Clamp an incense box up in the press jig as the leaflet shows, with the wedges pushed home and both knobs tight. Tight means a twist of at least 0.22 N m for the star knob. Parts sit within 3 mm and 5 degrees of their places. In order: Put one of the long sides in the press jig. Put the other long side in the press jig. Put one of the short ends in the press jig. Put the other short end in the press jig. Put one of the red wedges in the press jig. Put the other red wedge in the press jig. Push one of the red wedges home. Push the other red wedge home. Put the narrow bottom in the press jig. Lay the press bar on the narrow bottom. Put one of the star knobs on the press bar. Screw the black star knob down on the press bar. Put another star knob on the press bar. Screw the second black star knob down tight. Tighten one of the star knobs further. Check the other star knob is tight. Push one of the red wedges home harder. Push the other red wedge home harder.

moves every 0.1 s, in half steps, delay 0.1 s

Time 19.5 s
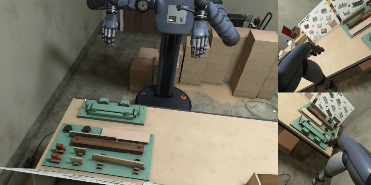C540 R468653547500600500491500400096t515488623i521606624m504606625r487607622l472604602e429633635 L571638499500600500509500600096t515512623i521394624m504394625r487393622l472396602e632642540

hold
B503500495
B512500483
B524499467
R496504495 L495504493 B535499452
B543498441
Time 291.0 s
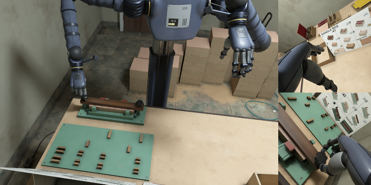C540 R434700476501600500522500402018t510524624i521569625m506545569r490542562l478541556e415592551 L585611423500600500486500599096t515512623i521394624m504394625r487393622l472396602e635614477

Rt509510498
Rt504498500i497501500
Rt503495500i499504500
Rt500495500
Rt494497499i506503499
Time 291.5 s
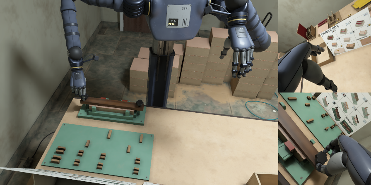C540 R434700477501600500522500402023t518521625i514572626m506545569r490542562l478541556e415592551 L585611423500600500486500599096t515512623i521394624m504394625r487393622l472396602e635614477

R500500500t485501500i513499500
Rt481506500i518494500
Rt485509500i515492500
Rt494510499i507491499
Rt502511499i498490498
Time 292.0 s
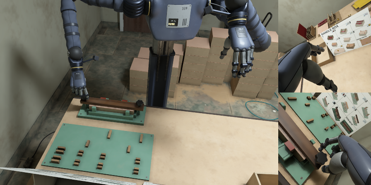C540 R434700477501600500522500402017t498525625i534568626m506545569r490542562l478541556e415592551 L585611423500600500486500599096t515512623i521394624m504394625r487393622l472396602e635614477

Rt507511499i493488498
Rt508507500i493490498
Rt509505500i494491498
Rt509505500i493492498
Rt510505499i492493497
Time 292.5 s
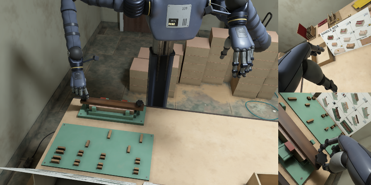C540 R434700476501600500522500402011t501529624i532565626m506545569r490542562l478541556e415592551 L585611423500600500486500599096t515512623i521394624m504394625r487393622l472396602e635614477

Rt512505498i491493497
Rt513506498i491492497
Rt512507498i491491498
Rt511509498i492490498
Rt509510498
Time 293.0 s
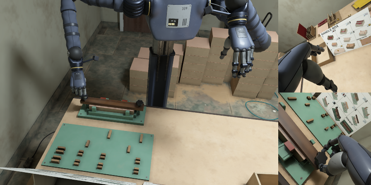C540 R434700476501600500522500402018t512524624i519570626m506545569r490542562l478541556e415592551 L585611423500600500486500599096t515512623i521394624m504394625r487393622l472396602e635614477

Rt505499500i497500500
Rt503496500i499503500
Rt502495500i499504500
Rt497496499i503503499
Rt489499500i510500500
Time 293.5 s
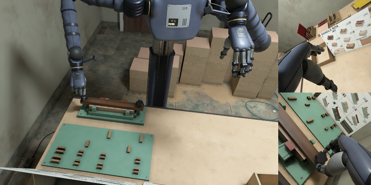C540 R434700477501600500522500402024t518520625i514573626m506545569r490542562l478541556e415592551 L585611423500600500486500599096t515512623i521394624m504394625r487393622l472396602e635614477

Rt482504500i517496500
R500500500t482508500i517493500
Rt490509499i510492499
Rt499510500i501490499
Rt506511499i495488498
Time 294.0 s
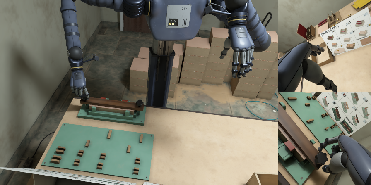C540 R434700477501600500522500402015t498526624i534567625m506545569r490542562l478541556e415592551 L585611423500600500486500599096t515512623i521394624m504394625r487393622l472396602e635614477

Rt507511500i493488498
Rt508507500i493491498
Rt509506500i492491498
Rt511505499i492492497
Rt512506499i491492497
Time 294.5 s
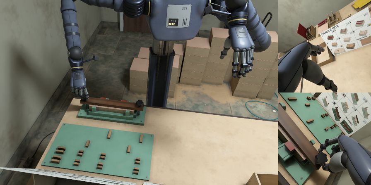C540 R434700476501600500522500402013t501528625i531567626m506545569r490542562l478541556e415592551 L585611423500600500486500599096t515512623i521394624m504394625r487393622l472396602e635614477

Rt513506498i491491497
Rt513508498i491491497
Rt512509497i492490497
Rt511510497i494489497
hold
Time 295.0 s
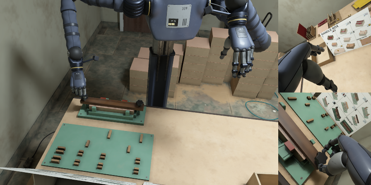C540 R434700477501600500522500402019t514524624i518571626m506545569r490542562l478541556e415592551 L585611423500600500486500599096t515512623i521394624m504394625r487393622l472396602e635614477

Rt503498500i497501500
Rt502495500i499504500
Rt499495500i501504500
Rt492498500i507501500
Rt484502500i515497500
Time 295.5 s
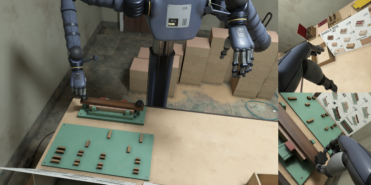C540 R434700477501600500522500402025t518519624i515574625m506545569r490542562l478541556e415592551 L585611423500600500486500599096t515512623i521394624m504394625r487393622l472396602e635614477

Rt481507500i518493500
Rt486509500i513492500
Rt495510500i504491499
Rt504511499i497490498
Rt508511499i494488497
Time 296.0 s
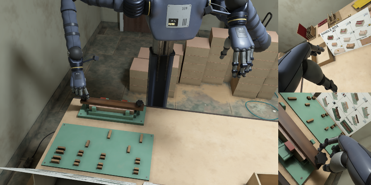C540 R434700477501600500522500402012t498528624i534566625m506545569r490542562l478541556e415592551 L585611423500600500486500599096t515512623i521394624m504394625r487393622l472396602e635614477

Rt509507500i494490498
Rt509505500i493491498
Rt510505500i492492498
Rt511505499i491492497
Rt513505498i491492497
Rt514506498i491491497
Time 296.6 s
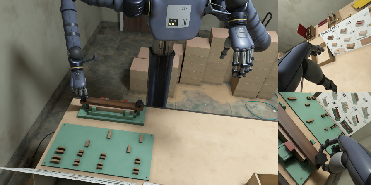C540 R434700476501600500522500402014t502528624i529567626m506545569r490542562l478541556e415592551 L585611423500600500486500599096t515512623i521394624m504394625r487393622l472396602e635614477

Rt513508498i491490497
Rt512509498i493490498
Rt510510498
Rt506499500i498500500
Rt504496500i499503500
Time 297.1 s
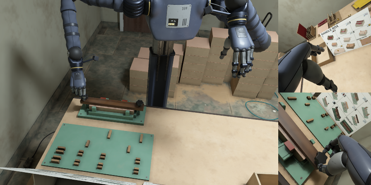C540 R433700477501600500522500402019t515524624i515571626m506545569r490542562l478541556e415592551 L584611423500600500486500599096t515512623i521394624m504394625r487393622l472396602e635614477

Rt502495500
Rt496497499i504502499
Rt488501500i512499500
R500500500t482505500i518495500
Rt483508500i516493500
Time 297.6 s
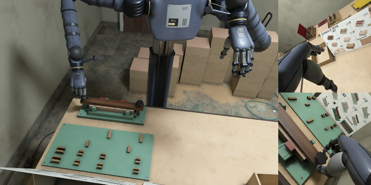C540 R434700477501600500522500402025t513519624i519574625m506545569r490542562l478541556e415592551 L585611423500600500486500599096t515512623i521394624m504394625r487393622l472396602e635614477

Rt491509499i508491499
Rt501511500i499490499
Rt507512499i494489498
Rt509508500i493490498
Ri494491498
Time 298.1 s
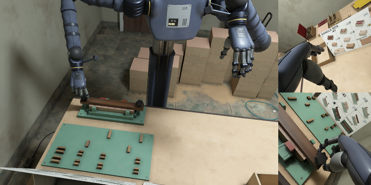C540 R434700477501600500522500402010t499529624i533565625m506545569r490542562l478541556e415592551 L585611423500600500486500599096t515512623i521394624m504394625r487393622l472396602e635614477

Rt510506500i494492498
Rt511505499i493493497
Rt512505498i491493497
Rt513506498i490493497
Rt514508498i491492497
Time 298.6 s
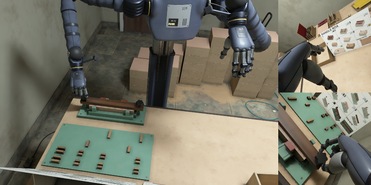C540 R434700477501600500522500402015t503526624i528567626m506545569r490542562l478541556e415592551 L585611423500600500486500599096t515512623i521394624m504394625r487393622l472396602e635614477

Rt513510498i492491498
Rt511511498i494490498
Rt507501500i496499500
Rt505499500i498502500
Rt503497500i499504500
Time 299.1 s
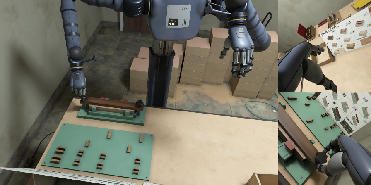C540 R433700477501600500522500402021t515522625i515571626m506545569r490542562l478541556e415592551 L584611423500600500486500599096t515512623i521394624m504394625r487393622l472396602e635614477

Rt500498499i502503499
Rt491500499i509501499
Rt483503500i516497500
Rt481507500i518493500
Rt487508500i511492500
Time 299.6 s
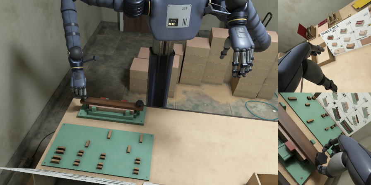C540 R434700477501600500522500402025t509520624i523573625m506545569r490542562l478541556e415592551 L585611423500600500486500599096t515512623i521394624m504394625r487393622l472396602e635614477

Rt497510499i502490499
Rt505512500i495489499
Rt508512499i494489498
Rt508506500i494492498
Rt509505500
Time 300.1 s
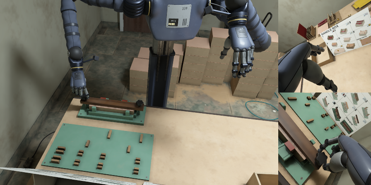C540 R434700476501600500522500402009t499530624i532564625m506545569r490542562l478541556e415592551 L585611423500600500486500599096t515512623i521394624m504394625r487393622l472396602e635614477

Rt510505499i493493497
Rt511505499i492493498
Rt513505498i491494497
Rt513507498i491493497
Rt513508498i492492498
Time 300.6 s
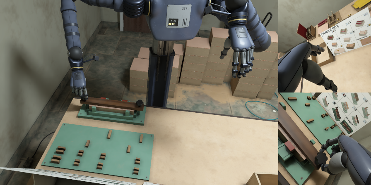C540 R434700477501600500522500402016t505526624i525567626m506545569r490542562l478541556e415592551 L585611423500600500486500599096t515512623i521394624m504394625r487393622l472396602e635614477

Rt511510498i493490498
Rt510511497i496490498
Rt505499500i497501500
Rt503496500i499504500
Rt501496500i500504500
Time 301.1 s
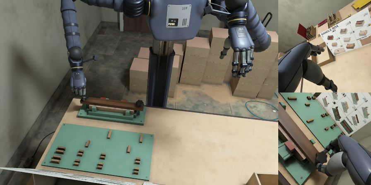C540 R433700477501600500522500402020t517522624i515570625m506545569r490542562l478541556e415592551 L585611423500600500486500599096t515512623i521394624m504394625r487393622l472396602e635614477

Rt494498500i506503500
R500500500t485502500i513499500
Rt481506500i518494500
Rt485509500i515492500
Rt494509499i507491499
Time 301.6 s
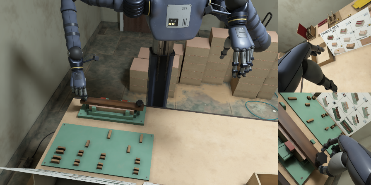C540 R434700477501600500522500402023t505521625i527572626m506545569r490542562l478541556e415592551 L585611423500600500486500599096t515512623i521394624m504394625r487393622l472396602e635614477

Rt502511499i498490498
Rt507511499i493489498
Rt508507500
Rt508505500i494492498
Rt509505500i494493498
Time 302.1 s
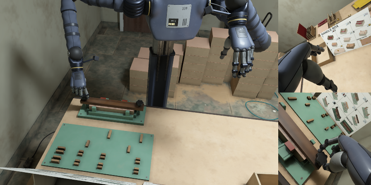C540 R434700477501600500522500402009t500531624i532564626m506545569r490542562l478541556e415592551 L585611423500600500486500599096t515512623i521394624m504394625r487393622l472396602e635614477

Rt510505499i492494497
Rt512505498i491494497
Rt513506498i491493497
Rt513507498i492492498
Rt512509498i493491498
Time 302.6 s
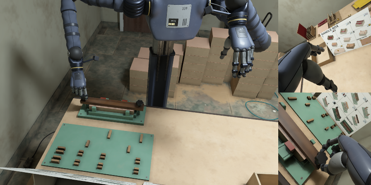C540 R434700477501600500522500402016t507525624i524568625m506545569r490542562l478541556e415592551 L585611423500600500486500599096t515512623i521394624m504394625r487393622l472396602e635614477

Ri495490498
Rt505500500i496500500
Rt503497500i498503500
Rt502496500i499505500
Rt497497499i503504499
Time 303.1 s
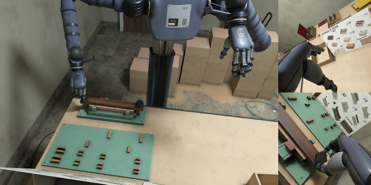C540 R434700477501600500522500402021t517522625i515571626m506545569r490542562l478541556e415592551 L585611423500600500486500599096t515512623i521394624m504394625r487393622l472396602e635614477

Rt489499499i510501499
Rt482504500i516496500
Rt482507500i517493500
Rt490509500i510491500
Rt499510499i501490499
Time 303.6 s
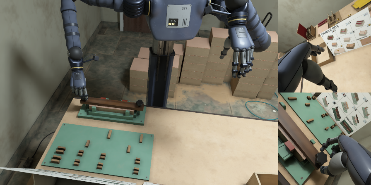C540 R434700477501600500522500402021t501522625i530571625m506545569r490542562l478541556e415592551 L585611423500600500486500599096t515512623i521394624m504394625r487393622l472396602e635614477

Rt506512499i495489498
Rt507511499i493489498
Rt508506500i494492498
Rt509505500i494492498
Rt510504499i493493497
